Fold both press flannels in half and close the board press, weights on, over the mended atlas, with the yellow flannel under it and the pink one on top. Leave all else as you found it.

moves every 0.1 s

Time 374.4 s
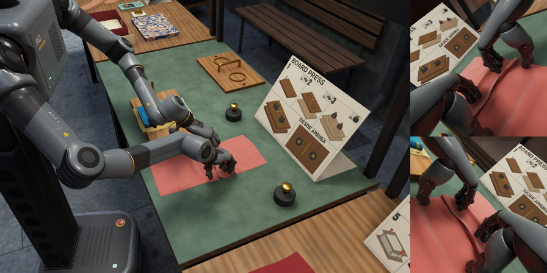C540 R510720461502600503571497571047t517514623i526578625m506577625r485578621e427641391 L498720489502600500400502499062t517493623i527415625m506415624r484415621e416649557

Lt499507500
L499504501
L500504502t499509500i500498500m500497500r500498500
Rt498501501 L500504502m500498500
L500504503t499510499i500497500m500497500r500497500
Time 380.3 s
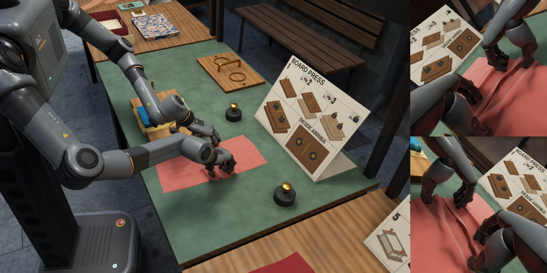C540 R511719461504600505570494571031t517522624i526570624m506570624r485570621e426642391 L499719491505600501400505498052t517489623i527420624m506420625r484420621e416649558

R499503498498500501500t500500501i500501500r500498500 Lt501499500
Rt500501500i500501500r500498500 L500503501499501501500
Rt501512498i500494499m500496499r500498500 Lt501499500
Rt500502500i500498500m500497500r500501500 L500502500500500500500t501499500
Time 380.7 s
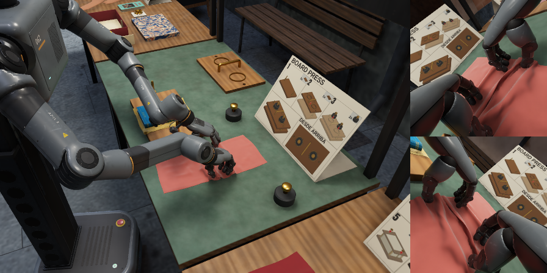C540 R510720461503600503571495571026t517526623i525568624m506568624r486566621e426641391 L499719491504600500400504499052t517488624i527420624m506420625r484420621e416649558

Rt500507499i500498500m500498500r500498500
Rt501512497i500495499m500497499r500497500 Lt500498500
Rt500511497i500495499m500497499
Rt500507498r500497500
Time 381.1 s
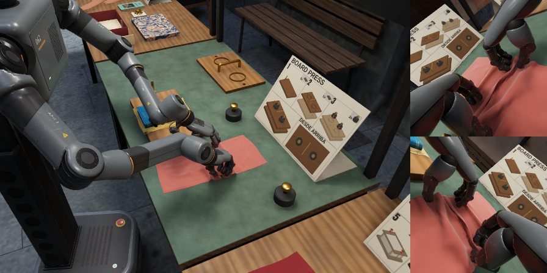C540 R510720461503600503571495571009t518538621i525562623m506564623r486563621e426642391 L499719491504600500400504499051t517488624i527420624m506420625r484420621e416649558

Rt500499500i500500501r500498500 Lt501497500
R500501500t500495502i500502501m500500501r500498500
R500502500t500495502i500503501
R500503500t499496502r500499500 Lt501496500
Rr500498500
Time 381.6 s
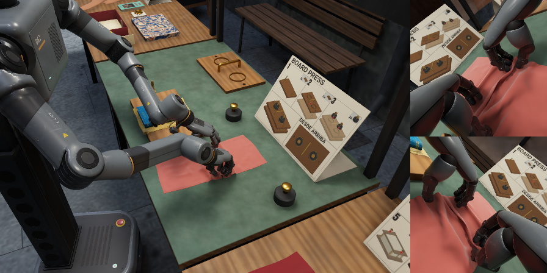C540 R510720461503600504570495571011t517536622i525564624m506564624r486561621e426642391 L499719491504600500400504499051t517488624i527420624m506420625r484420621e416649558

Rt499496501
hold
R500503499 Lt500496500
Rt500496501
Lt500495499
Rt500495501
hold
hold
hold
hold
Lt501497500
hold
hold
L500502500t501498501
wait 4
L500502500t501499500
hold
hold
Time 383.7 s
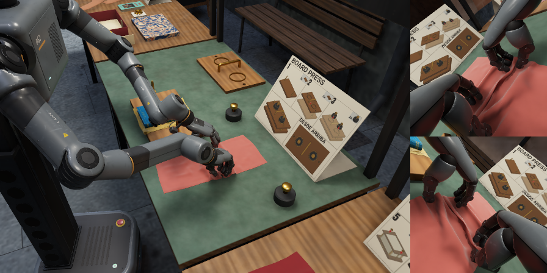C540 R510720461503600504570495571012t517535622i525564624m506564624r486559621e426642391 L499719491504600500400504499049t517485623i527420624m506420625r484420621e416649558

hold
Lt500500499
hold
hold
hold
Lt500500501
hold
hold
L500502500
Lt500501500
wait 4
Lt500501500
hold
Lt500497500i500504500m500504500r500504500
Rt499495502r500502500 Lt500495500i500505500m500505500r500505500
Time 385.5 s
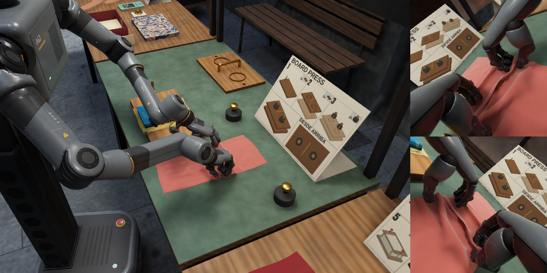C540 R510720461503600504570495571012t517535622i525564624m506564624r486559621e426642391 L499719491504600500400504499047t517486624i526422624m506422625r485422621e415649558

Rt499494502m500501501r500505500 Lm500505500r500506500
Rt499493502r499506500 Li500504500m500504500r500505500
Rt500492501m500501500 Lt500495500
Rt500491502m500501500
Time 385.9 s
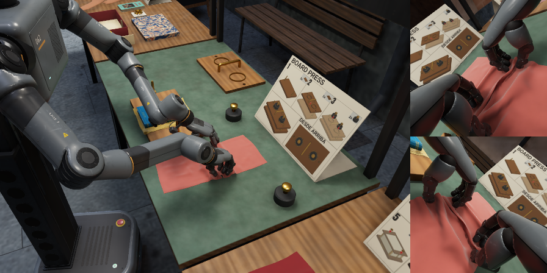C540 R510720461503600504570495571014t517534622i525565624m506564625r486565621e426642391 L499719491504600500400504499041t517484624i526427624m506427625r485427621e415649558

Rt500490502 Lt500495500
Rt499490502 Lt501494499i500502500m500502500r500505500
Rt499490502 Lt500498500i500499501m500501500r500502500
Rt499490502 Lt500496499i500500501
Rt500495501i500501500r500498500 Lt501489498i500504499m500502499r500503500
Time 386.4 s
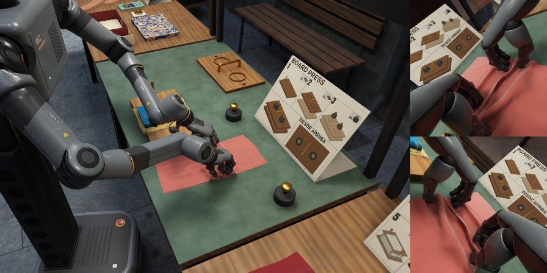C540 R510720461503600504570495571018t517531623i525565624m506565625r486565621e427642391 L499719491504600500400504499039t517483624i526427625m506428625r485430621e415649558

Rt500502500i500499500m500498500r501494500 Lt500495500i500503500m500501500r500499500
R499503498t500506498i500496499m500497499 Lt500498500r500500499
R499503498t501508498i500495499 Lt501490499i500506499m500503500r500504500
Rt501510497i500494498m500497498 Lt502479495i499513497m500507498r501506500
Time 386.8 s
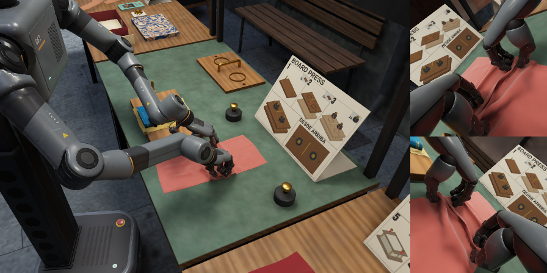C540 R510720461503600503571495571010t518535622i525561623m506562624r486560621e426642391 L499719491504600500400504499028t517476623i525433624m506431624r486433621e415649558

Rt501511497i500495499m500497499 Lt503471491i499517495m500509497
Rt501513496i500494498m500496499r500499500 L500501501t503474490i499515495m500510497r500505500
R500501500t501511496i500494498m500496499 L500501501t501486495i499509497m500507499r500504500
Rt500508498i500495499r500498500 Lt501494499i500506499m500504500r500505500
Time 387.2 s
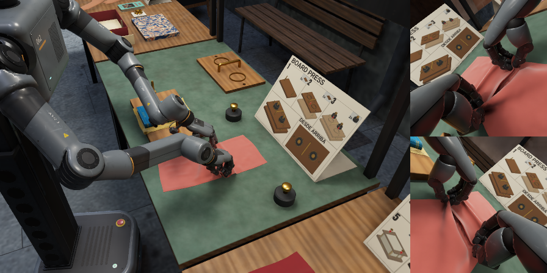C540 R510720461503600504571495571000t518543620i525558623m506559623r486559621e426642391 L499720491504600500400504499000t518457618i525443622m506440622r486439621e415650558

Rt500505499m500498500r500498500 L500502500t500499501i500504500m500502501r500504500
R500502500t500502499i500497499 Lt500502501i500503500r500504500
Rt499500500i500498500m500498500r500498500 L500502500t500504502i500502500r500504500
Rt499498501i500499500m500499500r500498500 Lt499505503i500500501m500501501
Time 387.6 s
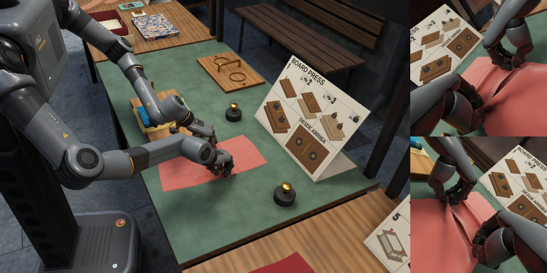C540 R510720461503600504571495571000t518543620i525558623m506559623r487557621e426642391 L499720491505600500400505499001t518460620i524444623m506440623r487443621e415650558

Rt499496502i500500501m500500501 Lt499506503i500499501
Rt499495502i500502501 L499503500r500502500
Rr500499500 L499503500m500501500r500502500
Lm500501500
Rt499495502r500501500 L499503501t500505501i500498500m500499500r500498500
Rt499493502i500502501m500502501r500504500 Lt499507502i500495501m500497501r499492500
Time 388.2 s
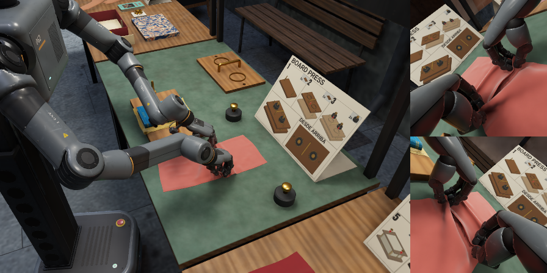C540 R510720461503600504570495571001t517541622i525558624m506558624r487555621e426642391 L499720491505600500400505499005t518463622i524442624m506441624r487445621e415650558

R499502499i500502501r499506500 Lt499508502i501493501m500495501r499492499
Rt499492502i500502501 Lt499508502r499492500
Rt499492502 L499502501t499509502m500496501
Rt499491502m500502500 Lt499510502i500498500m500496500
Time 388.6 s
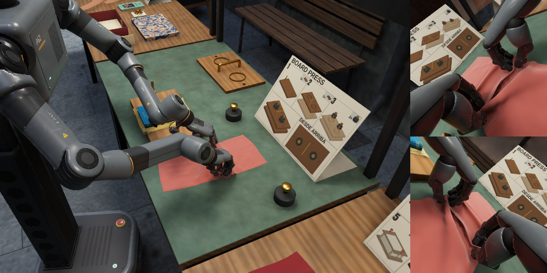C540 R510720461503600504570495571005t517538622i525559625m506560625r486561621e426642391 L499720491505600500400505499013t517466623i525436625m506437625r486436621e415650558

Rt499490502i500502500 L499503500t499510502m500497500
Rt499491502i500501500m500499500r500498500 L499503500t499504501m500500499r500503500
Rm500499500r500499500 Lt500497500i500503500m500503500r501506500
Rt500500501i500498499r501494500 Lt501490497i499507498m500505499
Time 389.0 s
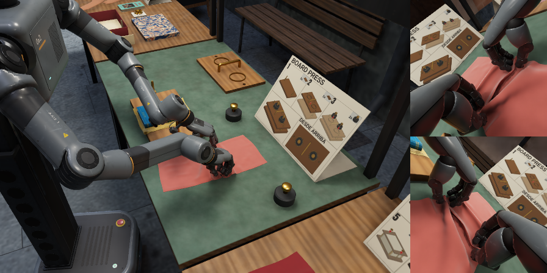C540 R510720461503600504570495571007t517536623i525560625m506560625r486560621e426642391 L499720491505600500400505499012t517465623i525437624m506437624r486440621e415650558

Rt501505499i500495499m500499499 Lt502483494i499511497m500507498
Rt501511497i499492498m500497499 L500502501t503478491i499512495m500507497
R500502499t502514494i499491497m500496498 Lt502484493i499508497
R500502500t501512496r500499500 Lt501487494r500501500
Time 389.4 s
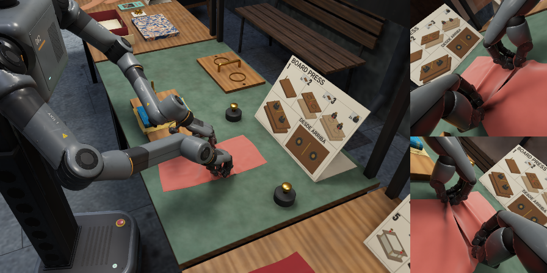C540 R510720460503600504571495571000t517541622i524556623m506558623r487555621e426642391 L499720491505600500400505499000t518456620i525442623m506442622r486442621e415650558

Rt501509497i500495498r500499500 L501502501t502489495m500503499
Rt501508498i500495499m500498500 Lt501490497i499508498m500502500r500502500
Rt501506498i500496499 Lt501492497i499507498
Rt501510496i499493498m500497499r500499500 Lt502487495i499510497m500504499
Lt502485493i499511496m500505498r500501500
Rt502515493i499490496m500495498r500499500 L500502501t503480490i499515494m500507498
Rt504526487i499484493m500492497 Lt504477488i499517493m500507497r500501500
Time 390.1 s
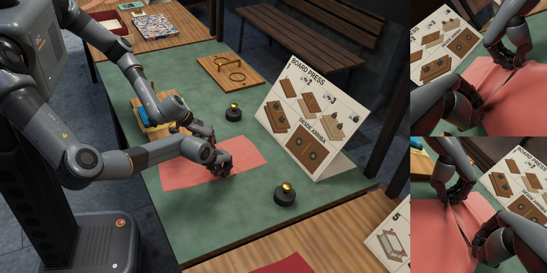C540 R510720461503600504571495571000t517542622i524555624m506556624r487553621e426642391 L499720491505600500400505499000t517455620i525442624m506443623r487445621e415650558

R500502500t504529485i499482492m500491496 Lt504476487m500507497
Lm500508497r500501500
Rr500499500 Lt504476487i499518493r500501500
Rt505529484m500491496
Lt504475487m500508496r500501500
Li498518492r500501500
Ri498481491 Lm500509496
Li498519492r500501500
Lt504475486
hold
R501501500 L501501501t504474486
R501499500 L501500501
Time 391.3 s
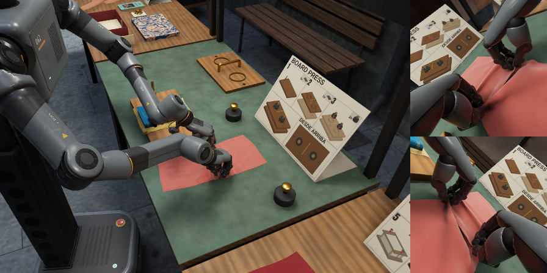C540 R510720461503600504570495571000t517543622i524556624m506556624r487552621e426642391 L499720491505600500400505499000t517455621i524442624m506443624r487447621e415650558

R500496500 L501497501r500501500
R500493499 L500493501
R500490499 L500490500i498520491m500510496
R500487500 L500487500
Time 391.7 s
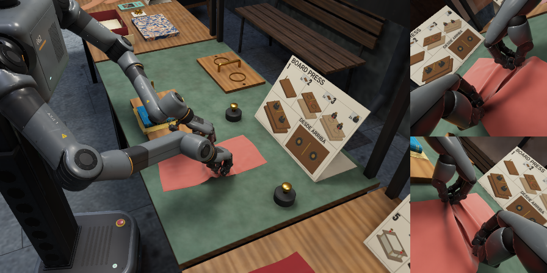C540 R510717460503600504571495571000t516543621i524556624m506556624r487552621e426641389 L499717492504600500400504499000t517454621i524442624m506444624r487448621e415649559

R500484501 L500484500
R501482500 L500482500t504474486
R501479500t505528485 L500480500m500510495
R500478500 L500478500
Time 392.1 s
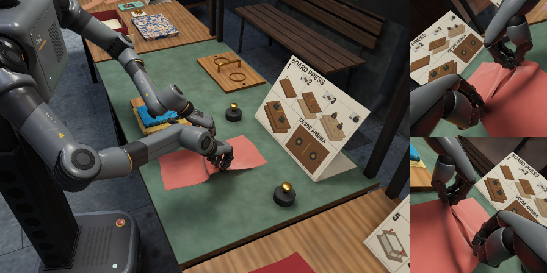C540 R510708461503600504571495571000t516543621i524556624m506556624r487552621e426638386 L499709492505600500400505499000t517454621i524442624m506444624r487448621e415648561

R500476500500500501500 L500476500e505492507
R500475500 L500475500e506491506
R501474501 L500475500500500501500e506492505
R501475501 L500475500
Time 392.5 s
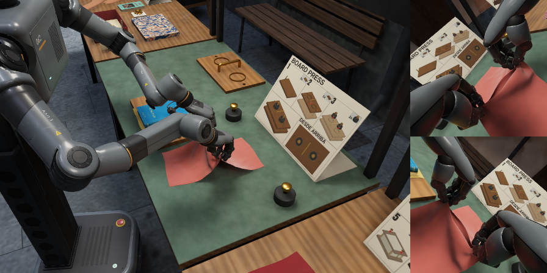C540 R510699461502600504571496571000t516543621i524556624m506556624r487552621e427634383 L499699492504600500400504499000t517454621i524442625m506444624r487448621e417644564

R500474501500499501500 L500474499
R500475500 L500475500501500501500
R500475500499500501500 L500475500
R500475500 L500475500500500501500
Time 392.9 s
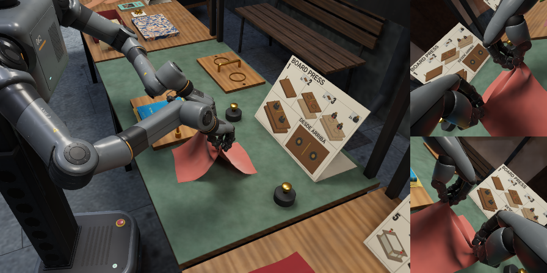C540 R510687461501600503570497571000t516543621i524556624m506556624r487552621e429630381 L499687492503600500400503499000t517454621i524442624m506444624r487448621e419642565

R501475501 L500475499
R501475500 L500475500500500501500e507490502
R500475501500500501500 L500475500e507489503
R500474502 L500474501
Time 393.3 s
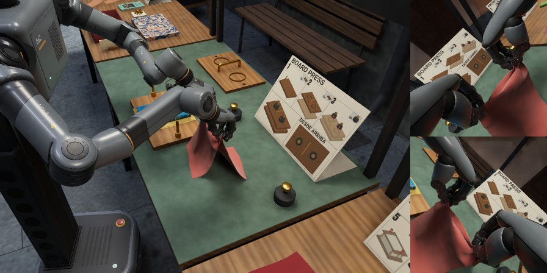C540 R510676461501600503570498571000t516543621i524556624m506556624r487552621e430625380 L499676491502600500400502499000t517454621i524442624m506444624r487448621e422638567

R500474503 L500475502500500501500
R500475503499500501500 L500474503
R500475504 L499474504
R500475505 L499475505500500501500
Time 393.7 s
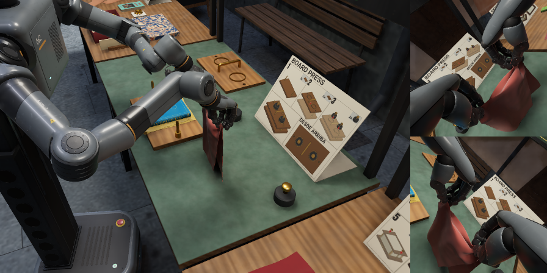C540 R510665463500600502570499571000t516543621i524556624m506556624r487552621e432621379 L499665493502600500400502499000t517454621i524442624m506444624r487448621e424635568

R500476506e507488501 L500475506
R499476507 L500475508
R499477509 L498477510
R499479513499500501500 L498479512e501490509
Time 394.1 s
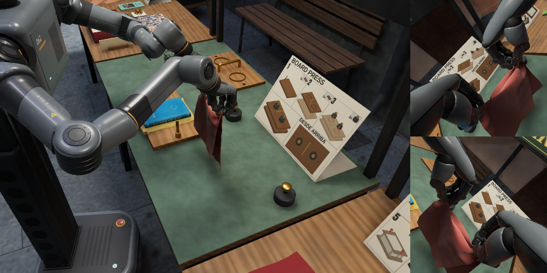C540 R510656465500600502570499571000t516543621i524556624m506556624r487552621e435617380 L498656496501600500400501499000t517454621i524442624m506444624r487448621e425632570

R499484519 L499485517e497491512
R500488523 L499489522e493494514
R500492524500499500500 L499493524500499501500e491496515
R500494525 L500495525
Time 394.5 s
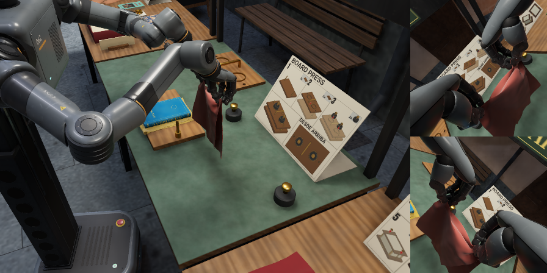C540 R510650476499600501570500572000t516543621i524556624m506556624r487552621e440615386 L498651506500600500400500498000t517454621i524442624m506444624r487448621e422629576

R500495525 L500495525
R500496525 L499495525
R499496525 L498496525
R499496525500499499500 L498497525500499500500
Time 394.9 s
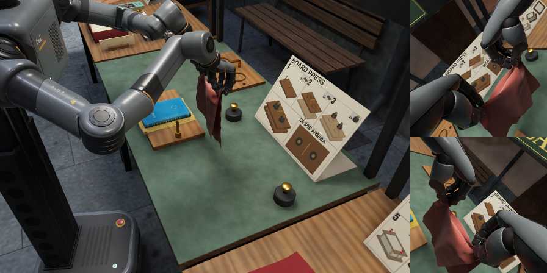C540 R510649486499600501570500572000t516543621i524556624m506556624r487552621e444616394 L497649517500600500400500498000t517454621i524442624m506444624r487448621e417627582

R499496525 L499497525
R499497525 L499497524
R498498525 L498498524
R497498525 L497498524
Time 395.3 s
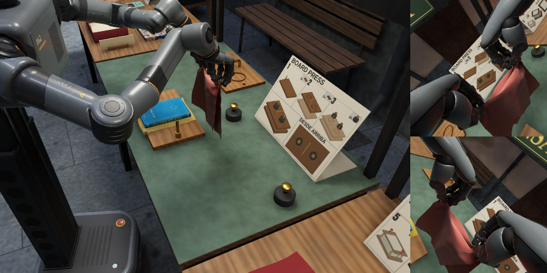C540 R510648497499600501569500572000t516543621i524556624m506556624r487552621e448615402 L497648527500600500400500497000t517454621i524442624m506444624r487448621e411626588

R496498525 L495498525e484492515
R496499525 L495498525
R494499525 L494498524
R493499524 L493500524500499500500
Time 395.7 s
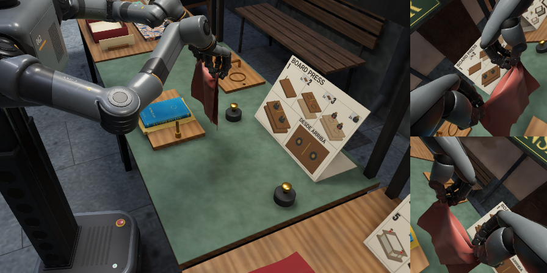C540 R508647507499600501569500572000t516543621i524556624m506556624r487552621e450615411 L495647537500600500400500497000t517454621i524442624m506444624r487448621e404623594

R493499524 L492500524
R492500524e503496517 L492500523
R491500524 L492500523
R491500523 L492500524
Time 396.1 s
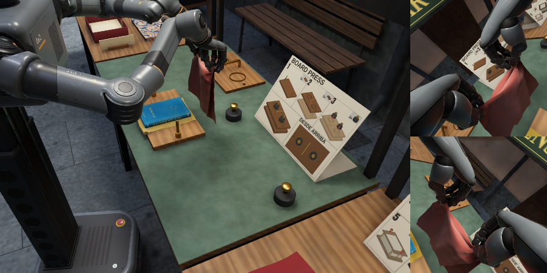C540 R504647519499600501569500572000t516543621i524556624m506556624r487552621e451614418 L491647548500600500400500496000t517454621i524442624m506444624r487448621e395620599

R490501523 L491501524
R490501523 L490500523
R489501523 L489501522
R488501522 L489502523
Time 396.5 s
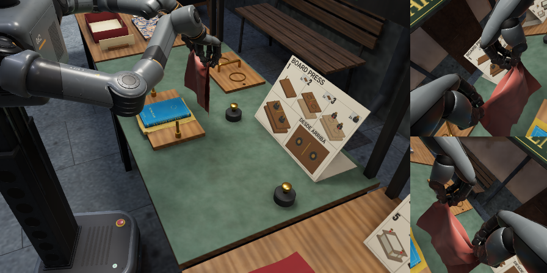C540 R500648529499600501569500572000t516543621i524556624m506556624r487552621e452614426 L487648558501600500400501496000t517454621i524442624m506444624r487448621e386616603

R489502521 L489502522
R490502520 L489502519
R491502517 L490503517
R491502514 L491503515
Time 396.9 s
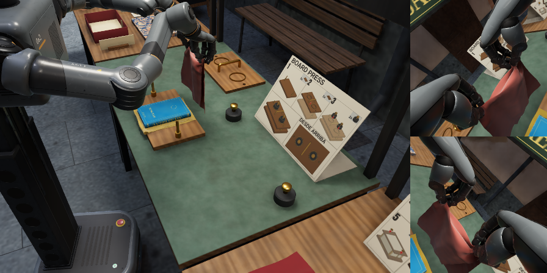C540 R495649537499600501569500572000t516543621i524556624m506556624r487552621e451614433 L482649567501600500400501496000t517454621i524442624m506444624r487448621e377613605

R492502512 L492502513
R493501510 L493501511
R494501508 L495501508
R496501506 L496501506
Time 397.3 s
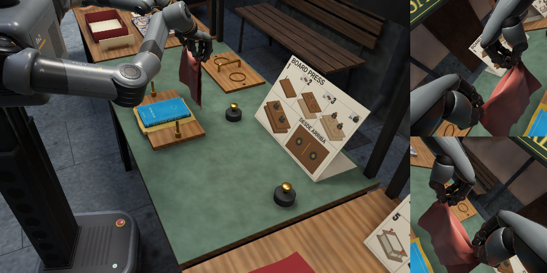C540 R493649541500600501569500572000t516543621i524556624m506556624r487552621e451614437 L480649571501600500400501496000t517454621i524442624m506444624r487448621e372611606

R498501504 L498501504
R499500502 L499500503
R499500501
hold
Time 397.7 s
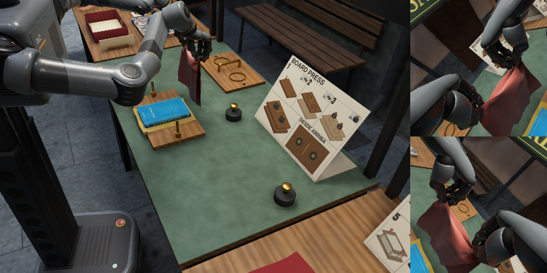C540 R492649542500600501569499572000t516543621i524556624m506556624r487552621e450615438 L479650572500600500400500496000t517454621i524442624m506444624r487448621e371611606

hold
hold
hold
L499500499
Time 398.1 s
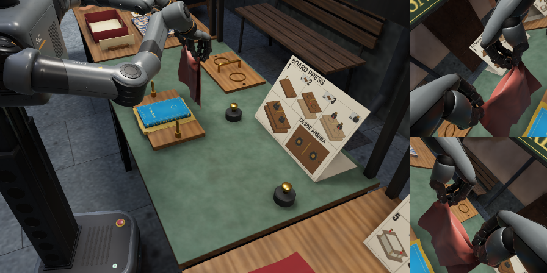C540 R492649542500600501569499572000t516543621i524556624m506556624r487552621e450615438 L479650572500600500400500496000t517454621i524442624m506444624r487448621e371611606

hold
L500500499
hold
hold
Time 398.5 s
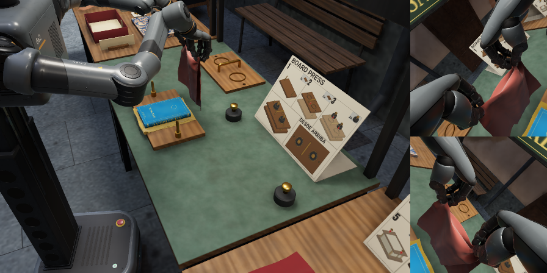C540 R492649542500600501569499572000t516543621i524556624m506556624r487552621e450615438 L479650572500600500400500496000t517454621i524442624m506444624r487448621e371611606

hold
hold
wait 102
R501499498 L500499498
R502499497 L501499497
